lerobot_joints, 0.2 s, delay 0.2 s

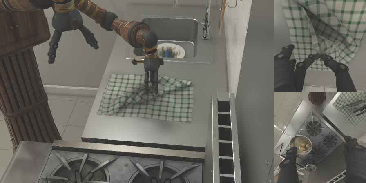R joints 110 -22 7 8 -115 -65, 666 29 583, 0 0 -100, 0 100 0, 126, tips 0 -75 145, 23 74 147, 0 74 147, -23 74 147. L joints 9 43 95 42 -98 -45, 503 486 121, 9 2 -100, -67 74 -5, 0, tips 0 10 146, 23 -77 145, 0 -7 148, -23 -77 145. Torso joints 938. Camera 1598 -367 1225, -63 43 -64, 59 80 -4
{"right_j1.pos": 110.2, "right_j2.pos": -22.2, "right_j3.pos": 6.7, "right_j4.pos": 8.3, "right_j5.pos": -115.3, "right_j6.pos": -65.5, "right_grip.pos": 100, "right_thumb_x.pos": 0.0, "right_thumb_y.pos": -75.3, "right_thumb_z.pos": 145.1, "right_index_x.pos": 23.0, "right_index_y.pos": 73.6, "right_index_z.pos": 146.7, "right_middle_x.pos": 0.0, "right_middle_y.pos": 73.6, "right_middle_z.pos": 146.7, "right_ring_x.pos": -23.0, "right_ring_y.pos": 73.6, "right_ring_z.pos": 146.7, "left_j1.pos": 9.1, "left_j2.pos": 42.8, "left_j3.pos": 95.1, "left_j4.pos": 41.9, "left_j5.pos": -97.6, "left_j6.pos": -44.5, "left_grip.pos": 0, "left_thumb_x.pos": 0.0, "left_thumb_y.pos": 10.5, "left_thumb_z.pos": 146.1, "left_index_x.pos": 23.0, "left_index_y.pos": -77.4, "left_index_z.pos": 145.1, "left_middle_x.pos": 0.0, "left_middle_y.pos": -6.8, "left_middle_z.pos": 148.1, "left_ring_x.pos": -23.0, "left_ring_y.pos": -77.3, "left_ring_z.pos": 145.2, "t1.pos": 938.1}

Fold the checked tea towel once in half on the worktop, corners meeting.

{"right_j1.pos": 108.7, "right_j2.pos": -22.2, "right_j3.pos": 9.3, "right_j4.pos": 7.8, "right_j5.pos": -116.6, "right_j6.pos": -65.4, "right_grip.pos": 100, "right_thumb_x.pos": 0.0, "right_thumb_y.pos": -75.3, "right_thumb_z.pos": 145.1, "right_index_x.pos": 23.0, "right_index_y.pos": 73.6, "right_index_z.pos": 146.8, "right_middle_x.pos": 0.0, "right_middle_y.pos": 73.6, "right_middle_z.pos": 146.8, "right_ring_x.pos": -23.0, "right_ring_y.pos": 73.6, "right_ring_z.pos": 146.8, "left_j1.pos": 14.8, "left_j2.pos": 40.7, "left_j3.pos": 93.1, "left_j4.pos": 38.1, "left_j5.pos": -101.3, "left_j6.pos": -47.3, "left_grip.pos": 0, "left_thumb_x.pos": 0.0, "left_thumb_y.pos": -9.3, "left_thumb_z.pos": 136.3, "left_index_x.pos": 23.0, "left_index_y.pos": -77.8, "left_index_z.pos": 145.2, "left_middle_x.pos": 0.0, "left_middle_y.pos": 22.0, "left_middle_z.pos": 131.3, "left_ring_x.pos": -23.0, "left_ring_y.pos": -77.8, "left_ring_z.pos": 145.1, "t1.pos": 938.1}
